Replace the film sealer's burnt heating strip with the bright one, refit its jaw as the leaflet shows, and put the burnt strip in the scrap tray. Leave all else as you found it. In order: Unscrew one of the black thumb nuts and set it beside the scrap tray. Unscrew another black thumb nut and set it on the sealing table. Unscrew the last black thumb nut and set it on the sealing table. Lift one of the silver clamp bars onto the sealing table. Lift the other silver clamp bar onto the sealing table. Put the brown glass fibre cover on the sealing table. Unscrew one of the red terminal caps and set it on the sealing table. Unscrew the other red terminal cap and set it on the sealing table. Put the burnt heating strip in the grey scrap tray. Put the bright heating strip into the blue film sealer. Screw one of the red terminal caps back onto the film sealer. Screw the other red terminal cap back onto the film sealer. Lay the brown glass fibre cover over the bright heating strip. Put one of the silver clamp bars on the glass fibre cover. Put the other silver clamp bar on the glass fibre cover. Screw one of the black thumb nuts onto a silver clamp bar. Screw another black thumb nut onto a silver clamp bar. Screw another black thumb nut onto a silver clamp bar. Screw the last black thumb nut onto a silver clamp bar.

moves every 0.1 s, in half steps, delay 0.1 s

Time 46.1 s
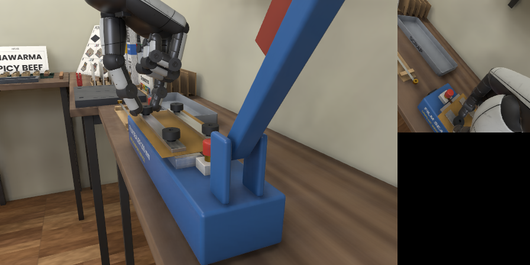C517 R477517371509599495568497573006t520548676i522586679m509564589r486560580l469559572e355460330

R496498501502436502500
R496498501501430504500
R496498501501428504500
R496500499501436504500
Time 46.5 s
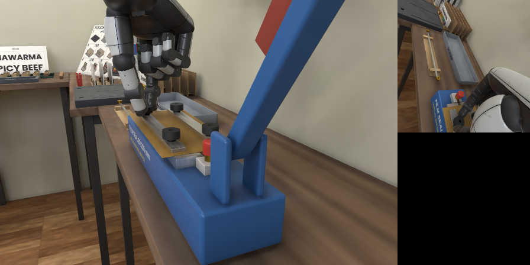C517 R477517370511599499525498597006t520548676i522586678m509564589r486560580l469559572e368458332

R496500499501450504500t505511497
R496500499501472504500
hold
hold
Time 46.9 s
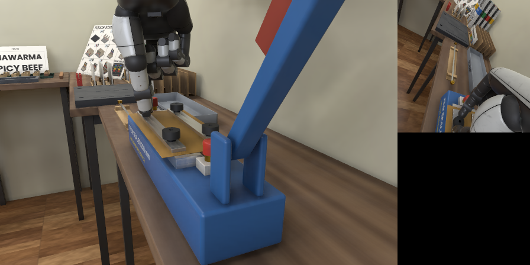C517 R478517370510599503494497600006t520547676i522585678m509564589r486560580l469559572e381458333

R498498500500500500500
hold
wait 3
R498498500500500500500
hold
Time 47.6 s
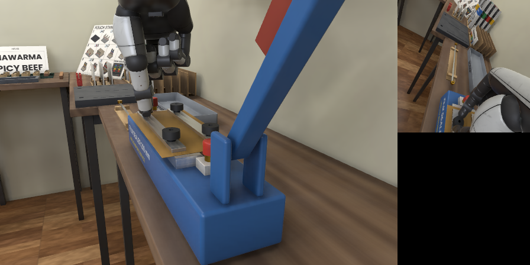C517 R478517370510599503494497600006t521547676i522585678m509564588r486560580l469559572e381458333

hold
hold
R498498500500500500500
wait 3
Rt503509498i501490497
Rt501503499i500497499
Rt500499500i500501500
Rt500499500i500501500
Rt501499500i500502500
Rt501498500i500502500
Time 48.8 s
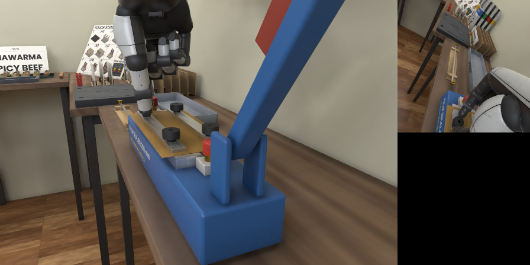C517 R478517370510599503493497600009t521545677i522587678m509564588r486560580l469559572e382458333

Rt500494500i499506500m500499502r500499502l500499502
Rt500494500i499506500m500500503r500496504
Rt500496500m500498510r500498508l501497507
Rm500499506r500499506l501498505
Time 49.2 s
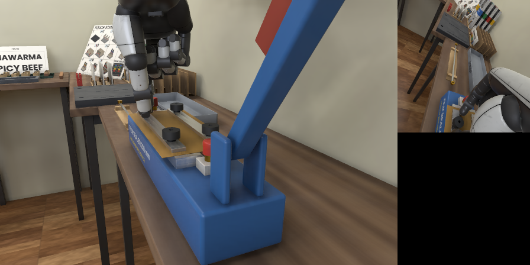C517 R478517370510599503493497600018t521539677i521593678m509563591r486557583l469558574e382458333

Rm500499510r500500504l501497505
R498502498500502502500m499500507r500500503l501498504
R499504496497506506500m499500507r500500503
R498502498499522504500r500500503l500500502
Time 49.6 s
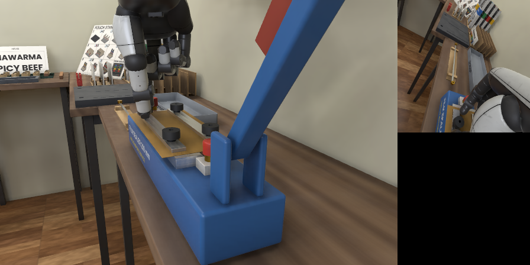C517 R478517370509600503495498600018t521539676i521594679m509561603r486557590l470554581e382459333

R498500500500542502500r500500503l500501502
R498500498500560500500r500500503
R498498498500572498500l500501502
R498496500501574496500
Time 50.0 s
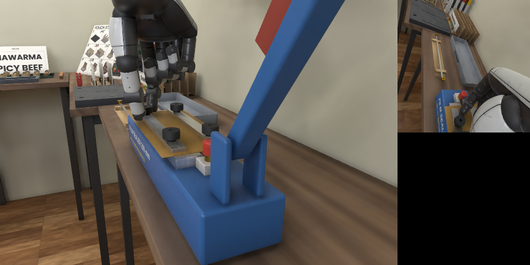C517 R477518370506600499529499596018t521538676i521594679m509561605r486557593l470555584e374458333

R498496502499568496500
R498496500499562496500
R498496500501558496500
R498498500501556496500
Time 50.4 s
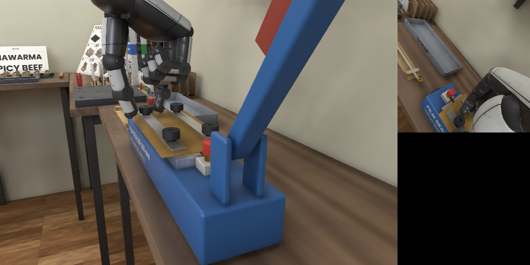C517 R477517371505600496571499570018t521538676i521594679m509561605r486557594l470556585e359459331

R498498502498554498500
R498498502498554498500
R498498500498554498500
R500498500498552498500
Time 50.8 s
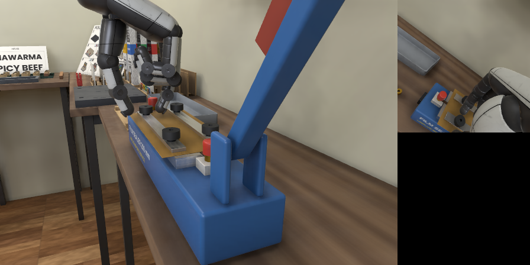C517 R477518372503600494594499535018t521538676i521594679m509561605r486557594l470556585e351460327

R502498502498552498500
R502500502498554500500
R500498500498560500500
R500498500498568500500
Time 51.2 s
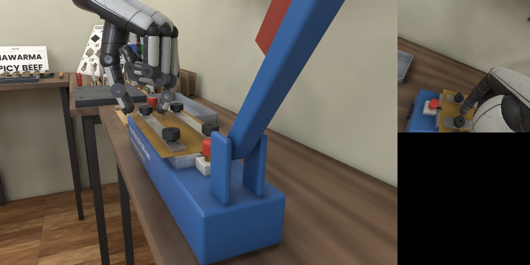C517 R478517373501600493600499495018t521538676i521594679m509561605r486557594l470556585e352461324

R502498500498576500500
R502500500498586502500
R502500502498590502500
R502500502498576502500
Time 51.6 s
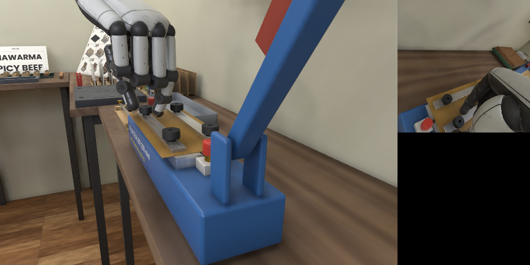C517 R479517373498600494579498439018t521538676i521594679m509561605r486557594l470556585e362459326

R500502502497554504500
R500502500497528504500
hold
hold
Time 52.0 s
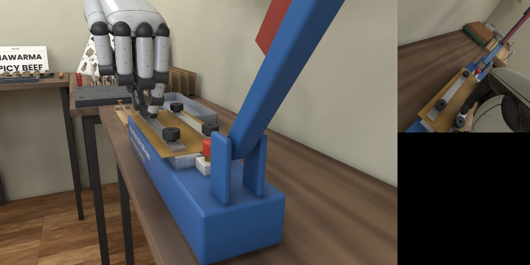C517 R480517373495600494555498416018t521538676i521594679m509561605r486557594l470556585e374458334

Ri500498499
Rt500505500i500493499
Ri500494500
Rt500504500
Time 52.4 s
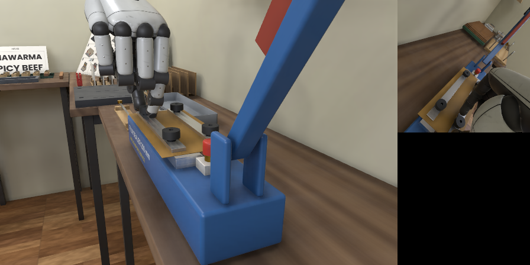C517 R480517373495600494555498416013t521541677i522590678m509561605r486557594l470556585e374458335

Rt500504500i500495500
Rt500504500i501494500
R500496500t500504500i501494500
R500496500500488500500t500501500i500500499
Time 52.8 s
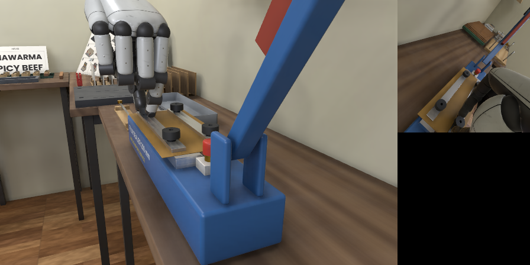C517 R480517373495600494555498416007t521546677i522586679m509562605r486557594l470556585e374458335

R498496500500466500500t500503499i500495498r500500499l500500499
R498496498502440500500t501506498i501491497m500500496r500500496l501501497
R498496498502418500500t501509498i502488497l501501496
R496496497502412498500m500500495r500500496l501501496
